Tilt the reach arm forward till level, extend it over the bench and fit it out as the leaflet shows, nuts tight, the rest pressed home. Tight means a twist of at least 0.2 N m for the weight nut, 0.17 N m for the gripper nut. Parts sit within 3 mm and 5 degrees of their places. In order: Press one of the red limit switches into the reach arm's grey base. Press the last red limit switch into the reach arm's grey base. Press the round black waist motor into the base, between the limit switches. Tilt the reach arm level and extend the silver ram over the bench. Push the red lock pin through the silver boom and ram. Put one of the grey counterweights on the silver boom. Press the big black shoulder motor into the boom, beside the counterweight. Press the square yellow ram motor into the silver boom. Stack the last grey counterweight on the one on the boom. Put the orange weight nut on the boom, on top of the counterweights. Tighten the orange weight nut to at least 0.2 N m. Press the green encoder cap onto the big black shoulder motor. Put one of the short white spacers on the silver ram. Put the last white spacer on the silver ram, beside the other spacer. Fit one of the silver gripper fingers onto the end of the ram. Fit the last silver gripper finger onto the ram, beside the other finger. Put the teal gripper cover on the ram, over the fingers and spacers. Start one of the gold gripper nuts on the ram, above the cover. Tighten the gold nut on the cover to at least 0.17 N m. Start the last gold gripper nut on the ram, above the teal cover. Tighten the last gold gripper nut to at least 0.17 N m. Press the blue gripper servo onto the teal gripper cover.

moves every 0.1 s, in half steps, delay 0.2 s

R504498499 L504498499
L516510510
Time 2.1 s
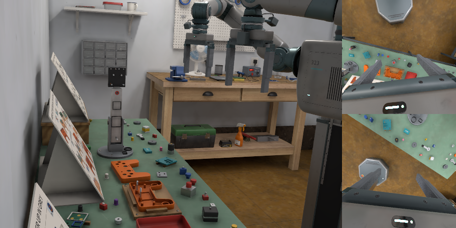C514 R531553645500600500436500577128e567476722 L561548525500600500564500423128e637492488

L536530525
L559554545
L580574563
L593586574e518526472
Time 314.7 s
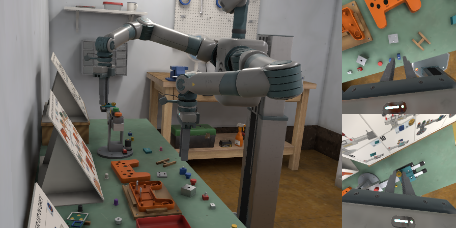C514 R428595659500600500540500591020e466507733 L518619557500600500487500599029e583537503

hold
hold
R503498503500502500500
hold
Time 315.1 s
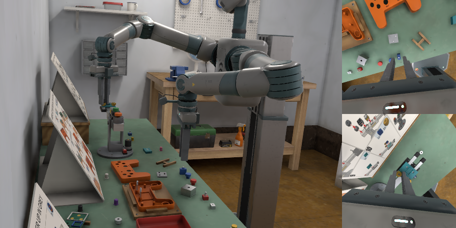C514 R428595659500600500567500574019e466505733 L518619557500600500487500599029e582537503

hold
R503498503500540500500e504490489
R503498503500580500500
R502498505500612500500
R502498505500616500500e506476481
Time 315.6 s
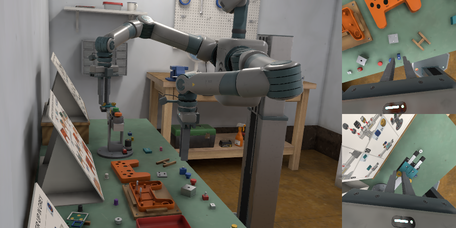C514 R428595659500600500575500567019e466505733 L518619557500600500487500599029e583537503

R502498505500584500500
R503498503500546500500
hold
hold
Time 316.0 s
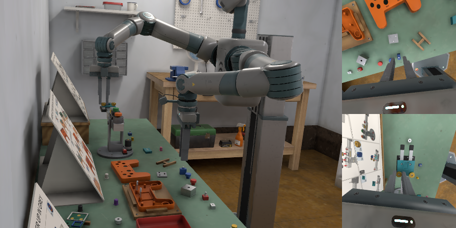C514 R428595659500600500599500516019e467501731 L518619557500600500487500599029e583537503

hold
hold
R504498501500458500510
R504498501500412500508e492524506
R504498501500378500500
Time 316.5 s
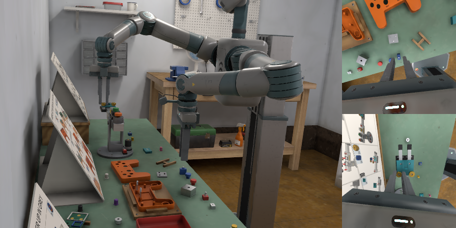C514 R428595660500600500599500511019e468500730 L518619557500600500487500599029e582537503

R501498503500366500500e490532509
R501498503500364500500
R501498503500362500500
R501498503500362500500e492530506
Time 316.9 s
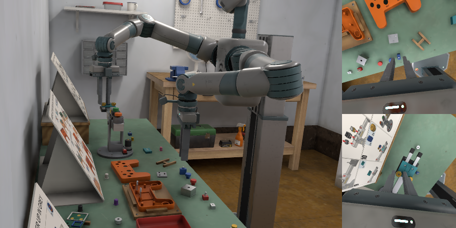C514 R428595659500600500576500564027e466504732 L518619557500600500487500599029e583537503

R501498503500362500500
R502498501500362500500
R504498501500362500500e494524500
R501498503502362501500
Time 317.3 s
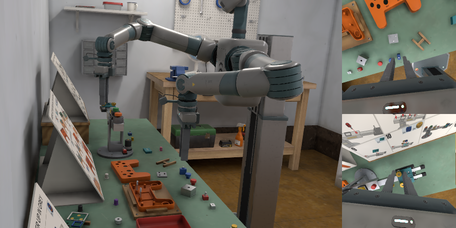C514 R428595659500600500507500600027e465509734 L518619557500600500487500599029e583537503

R501498503502364501500
R501500503500364500500e496522501
R501498503500370500500
R501498503500406500500
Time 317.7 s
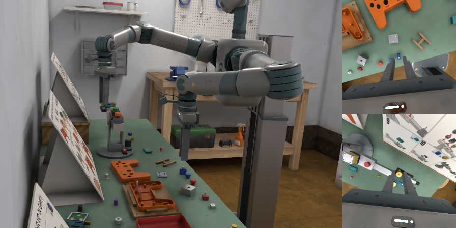C514 R428595659500600500433500574027e464513735 L518619557500600500487500599029e583537503

hold
R503498503500482500500
hold
hold
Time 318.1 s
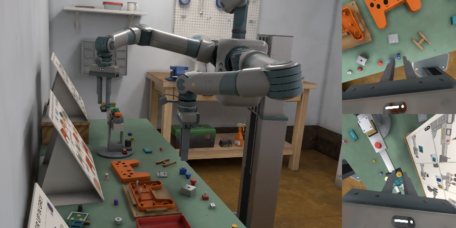C514 R428595659500600500403500524027e464515736 L518619557500600500487500599029e583537503

hold
R501498503499544502473
R501498503499588502500e501490492
R504498501500622500500
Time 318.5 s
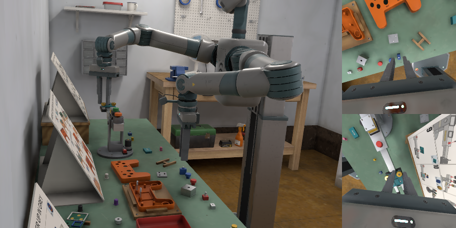C514 R428595659500600500402500522027e464515736 L518619557500600500487500599029e583537503

R504498501500626500500e504482489
R502498501498592499500
hold
hold
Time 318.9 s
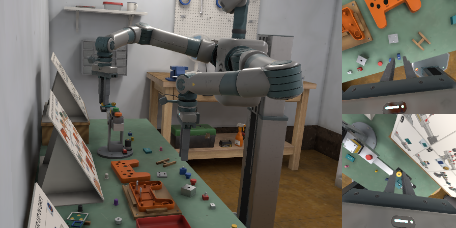C514 R428595659500600500430500571020e464513735 L518619557500600500487500599029e583537503

R501498503500506500500
hold
hold
hold
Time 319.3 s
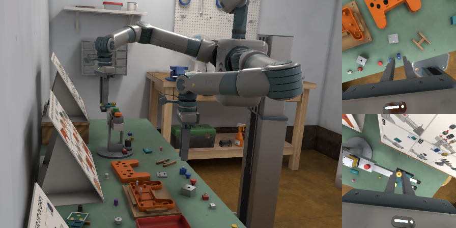C514 R428595659500600500446500584019e464512735 L518619557500600500487500599029e583537503

R501498503500540500500
R501498503500580500500e501490490
R501498503500610500500
R501498503499614502500e504478489
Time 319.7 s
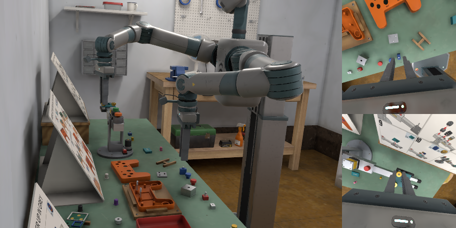C514 R428595659500600500456500590019e464512735 L518619557500600500487500599029e583537503

R503498503499584502500
R503498503500546500500
hold
hold
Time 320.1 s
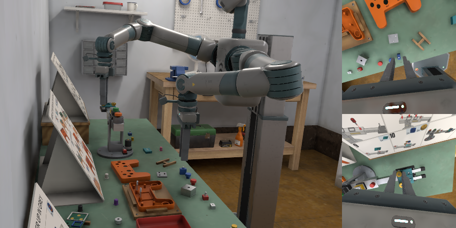C514 R428595659500600500512500599019e465509734 L518619557500600500487500599029e583537503

hold
hold
R501498503500500500510
hold
hold
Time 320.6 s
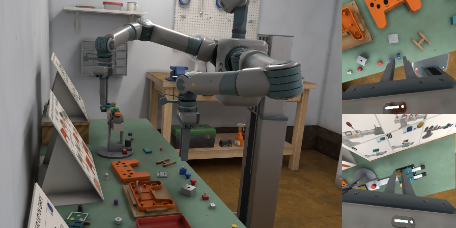C514 R428595659500600500516500599019e465508734 L518619557500600500487500599029e582537503

hold
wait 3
L504514501500498500495
L504530501
L504548501
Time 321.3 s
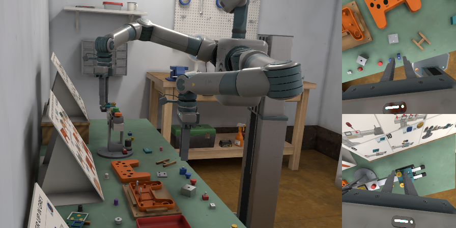C514 R428595659500600500516500599029e465508734 L518619557500600500487500599029e582537503

L504556501
L504552501
L504540501
R503498503 L504522501
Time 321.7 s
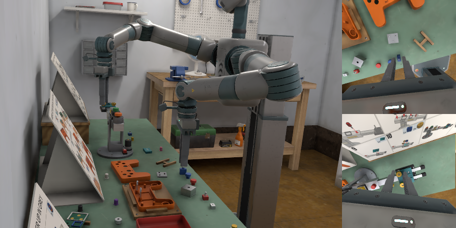C514 R428595659500600500516500599029e465508734 L519626557500600500486500599024e581538503

hold
hold
hold
L501498503500500500476
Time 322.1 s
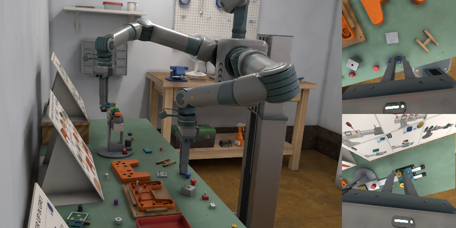C514 R428595659500600500516500599029e465508734 L519631557500600500486500599024e580539503

hold
hold
hold
hold
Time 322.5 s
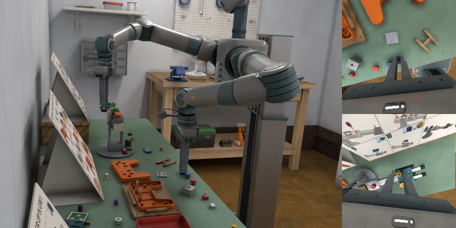C514 R428595659500600500516500599029e465508734 L519631557500600500486500599012e580539503

hold
R503468503 L502466501500494500500
R504442512 L502428501500486500500
R512434553 L501384503500474500500
R521448598e522464592 L503358503500464500500
R526470636e528472624 L499342508500458500500
R529486651e535480634 L492338516498456499500
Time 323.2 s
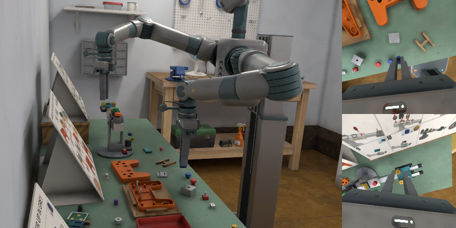C514 R428588661500600500515500599029e466505737 L519622557500600500479500598012e583537503

R530494654 L471354541499456497500
R531498652 L450380567501456498500
R531500652e528506586 L425420597501454498500e315498515
R530500654e558506628 L409456617501454498500e292494533
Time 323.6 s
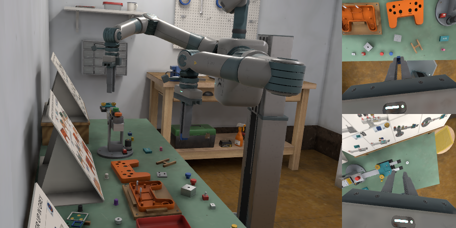C514 R432585685499600499515501599029e472500759 L517596559499600500456500590012e581535503

R532498655e566510628 L401480629501454498500
R533502657e573520628 L402492633500454500500
R533514653e573526616 L401496635499454502500
R530532641 L402498633499454502500
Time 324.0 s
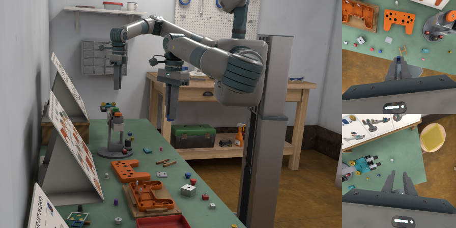C514 R437585710500600500515500599029e481501782 L503586576500600500434500575012e549534507

R525568614 L400498633501454503500
R518598584 L398498632501454503500
R511614548e504556525 L399498630501454503500
R507608522 L399500630501456503500
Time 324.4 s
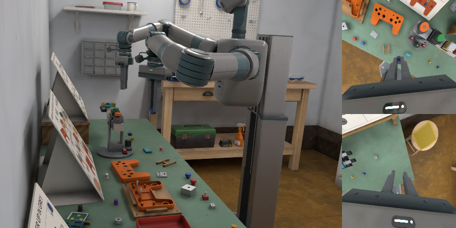C514 R441590734500600499516501599029e493507801 L486586599501600500416501554012e518534522

R504584506 L399500628501456503500e390492625
R504558499 L401498629501454503500e402490627
R503530499 L401498629501454503500e410490634
L400498631501454503500e422492636
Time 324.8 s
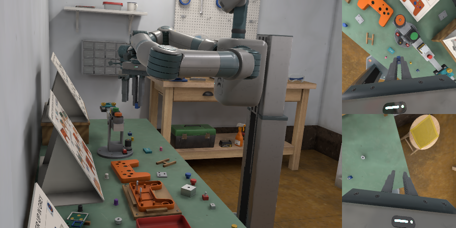C514 R443608740501600500515500599029e494515804 L468586621501600500405501531012e496533542

R502502501 L399498630501454503500e430492639
L397500628501454503500
R503496499 L402498621501456504500
L411504613501460504500
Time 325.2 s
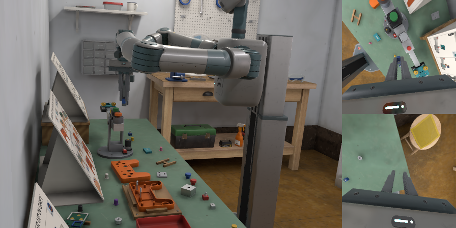C514 R443612741500600500516500599029e493518804 L451586643501600499400501504012e481531565

L423510594501466504500
L438518576501472503500
L461526546501480503500
L478530522501488503500
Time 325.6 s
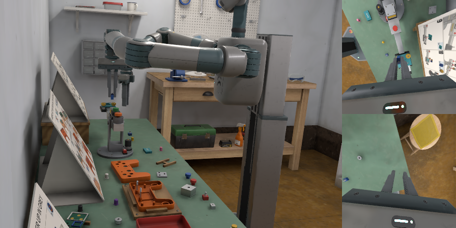C514 R443612741500600500516500599029e493517804 L435587663501600499402501480012e474530588

L492522504
hold
hold
hold
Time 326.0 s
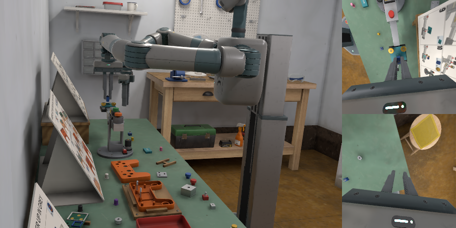C514 R443612741500600500516500599029e493517804 L430591669500600499404500471012e472532596

hold
hold
hold
R502498494 L502498494
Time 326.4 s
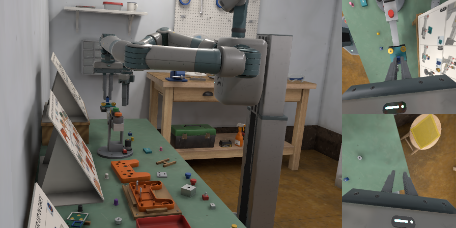C514 R443612741500600500516500599029e493517804 L430592669500600500404500471012e472533596

hold
L504498495
hold
hold
hold
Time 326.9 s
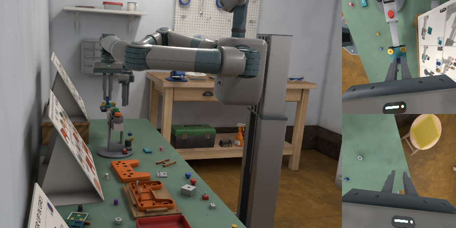C514 R443612740500600500516500599029e493517803 L430592669500600500404500471012e472533595

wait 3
L505500498
L507504498
L507506498
L505506498
L505506498
L503506499
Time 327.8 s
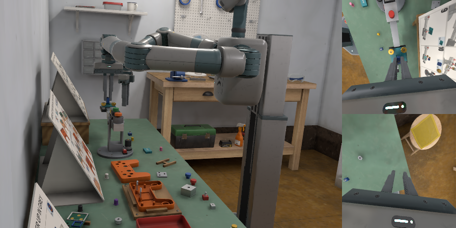C514 R443612740500600500516500599029e493517803 L431593669500600500404500471012e472533595

L503506499
L503506499
hold
hold
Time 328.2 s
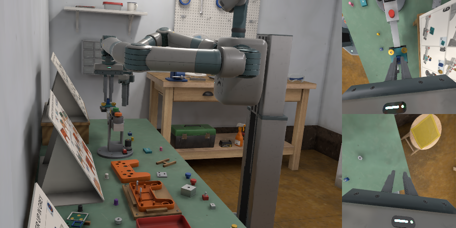C514 R443612740500600500516500599029e493517803 L431594669500600500404500471012e472534595

R503498497 L503512499
L503522497
L503524497
hold
L503522497
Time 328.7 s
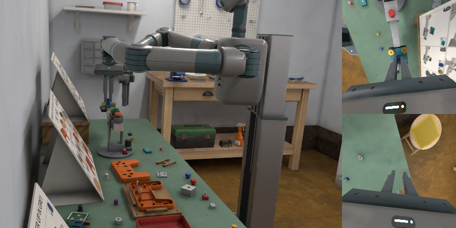C514 R443612740500600500516500599029e493517803 L431594669500600500404499471012e472535595

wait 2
L503508497
L503496497
L503492497
hold
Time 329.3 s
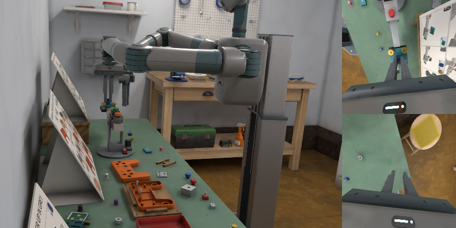C514 R443612740500600500516500599029e492517803 L431594669499600500404499471012e472535595

hold
hold
hold
hold
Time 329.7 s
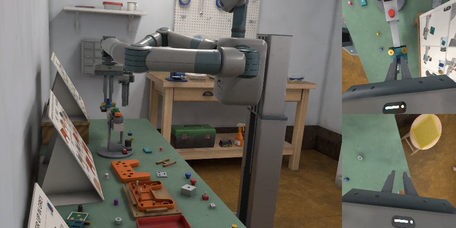C514 R443612740500600500516500599029e493517803 L431594669500600500404500471012e472535594

L503492497500500500510
hold
R503498499
hold
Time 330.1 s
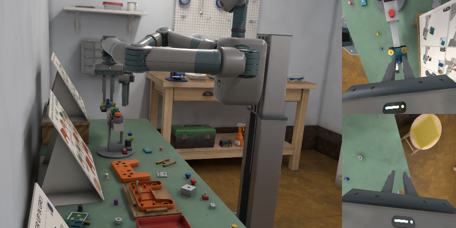C514 R443612740500600500516500599029e493517803 L431594669500600500404500471022e472535594

hold
hold
hold
L503474499500500500538
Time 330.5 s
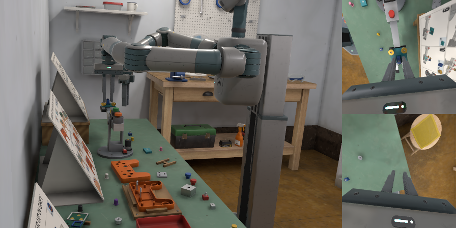C514 R443612740500600500516500599029e493517803 L431594669500600500404500471022e472534594

L508450501
L537438508
L574446519e501472496
L605462527e501478496
L618476532
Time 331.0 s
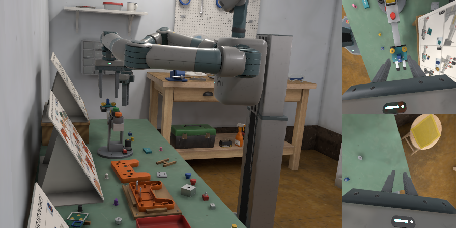C514 R443612740500600500516500599029e493517803 L432588669500600500404500471060e472531595

L608488530
L589494524
L556496515
hold
